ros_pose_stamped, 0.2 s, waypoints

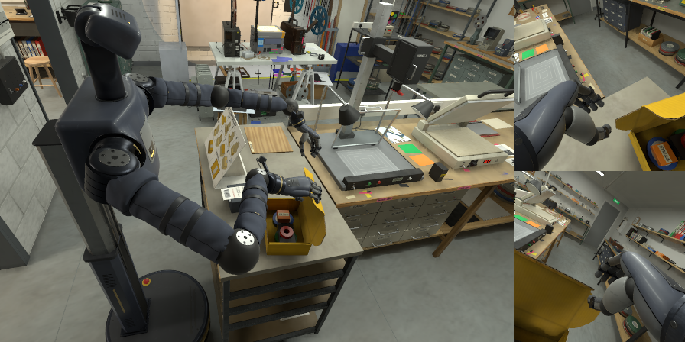R 628 -108 1173, 53 8 -85, 85 -14 51, 35, tips 15 23 124, 21 73 125, 4 73 125, -12 74 121, -27 75 109. L 747 189 1133, -11 -44 -89, -99 10 7, 36, tips 15 -22 124, 21 -72 126, 4 -73 125, -13 -73 121, -28 -75 109. Base. Camera 261 -765 1860, 20 75 -63, 98 -20 8
right_pose: {position: {x: 0.6285, y: -0.1082, z: 1.1731}, orientation: {x: 0.718, y: 0.639, z: 0.231, w: 0.152}}
right_gripper: {position: 0.0352}
right_thumb: {thumb_x: 0.0154, thumb_y: 0.0225, thumb_z: 0.1243}
right_index: {index_x: 0.0209, index_y: 0.0728, index_z: 0.1252}
right_middle: {middle_x: 0.0037, middle_y: 0.0726, middle_z: 0.1255}
right_ring: {ring_x: -0.0124, ring_y: 0.0736, ring_z: 0.1214}
right_little: {little_x: -0.0274, little_y: 0.0754, little_z: 0.1093}
left_pose: {position: {x: 0.7468, y: 0.1887, z: 1.1334}, orientation: {x: 0.658, y: -0.715, z: 0.129, w: 0.197}}
left_gripper: {position: 0.0356}
left_thumb: {thumb_x: 0.0150, thumb_y: -0.0218, thumb_z: 0.1239}
left_index: {index_x: 0.0208, index_y: -0.0722, index_z: 0.1259}
left_middle: {middle_x: 0.0037, middle_y: -0.0725, middle_z: 0.1249}
left_ring: {ring_x: -0.0128, ring_y: -0.0734, ring_z: 0.1211}
left_little: {little_x: -0.0279, little_y: -0.0749, little_z: 0.1095}
base: {forward: 0.0000, left: 0.0000, turn_left: 0.000}

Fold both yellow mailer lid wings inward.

right_pose: {position: {x: 0.6299, y: -0.1394, z: 1.1752}, orientation: {x: 0.726, y: 0.647, z: 0.216, w: 0.089}}
right_gripper: {position: 0.0343}
right_thumb: {thumb_x: 0.0154, thumb_y: 0.0215, thumb_z: 0.1243}
right_index: {index_x: 0.0212, index_y: 0.0712, index_z: 0.1252}
right_middle: {middle_x: 0.0047, middle_y: 0.0726, middle_z: 0.1255}
right_ring: {ring_x: -0.0124, ring_y: 0.0729, ring_z: 0.1214}
right_little: {little_x: -0.0275, little_y: 0.0751, little_z: 0.1093}
left_pose: {position: {x: 0.7458, y: 0.1880, z: 1.1312}, orientation: {x: 0.658, y: -0.715, z: 0.129, w: 0.198}}
left_gripper: {position: 0.0355}
left_thumb: {thumb_x: 0.0152, thumb_y: -0.0217, thumb_z: 0.1239}
left_index: {index_x: 0.0207, index_y: -0.0721, index_z: 0.1259}
left_ring: {ring_x: -0.0128, ring_y: -0.0733, ring_z: 0.1211}
left_little: {little_x: -0.0279, little_y: -0.0747, little_z: 0.1095}
base: {forward: -0.0001, left: 0.0000, turn_left: 0.000}
